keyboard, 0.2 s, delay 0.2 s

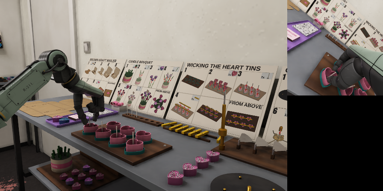R -204 260 905, 5 100 4, 72 -6 70, 9, tips 20 36 149, 21 77 150, 8 52 89, -13 48 79. Base. Camera 329, 0 19 98, 100 0 0

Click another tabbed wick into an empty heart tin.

> d1 r9
